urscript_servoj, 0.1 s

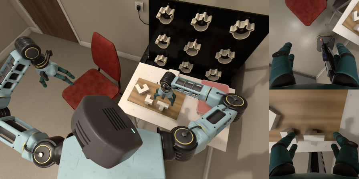R joints 72 64 -90 117 -104 79 -8, 407 -247 109, 0 0 -100, -47 -88 0, 98, tips 19 -57 131, 19 57 131, -19 57 131, -19 -57 131. L joints 110 66 -78 109 109 -115 138, 399 291 411, 0 0 -100, 0 -100 0, 112, tips 19 66 131, 19 -66 131, -19 -66 131, -19 66 131. Torso joints 712. Base. Camera -26 -112 1020, 49 5 -87, -4 -100 -8
servoj([1.2568, 1.1198, -1.5735, 2.0340, -1.8235, 1.3788, -0.1422]) # right
rq_move(31) # right
set_thumb([0.019, -0.057, 0.131]) # right
set_index([0.019, 0.057, 0.131]) # right
set_middle([-0.019, 0.057, 0.131]) # right
set_ring([-0.019, -0.057, 0.131]) # right
servoj([1.9268, 1.1508, -1.3655, 1.9017, 1.9073, -2.0134, 2.4143]) # left
rq_move(0) # left
set_thumb([0.019, 0.066, 0.131]) # left
set_index([0.019, -0.066, 0.131]) # left
set_middle([-0.019, -0.066, 0.131]) # left
set_ring([-0.019, 0.066, 0.131]) # left
set_torso([0.712])
set_base([0.000, 0.000, 0.0000])

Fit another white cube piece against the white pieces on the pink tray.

servoj([1.1980, 1.0947, -1.6052, 1.9905, -1.8842, 1.3104, -0.1408]) # right
rq_move(30) # right
set_middle([-0.019, 0.058, 0.131]) # right
set_base([0.000, 0.000, 0.0004])
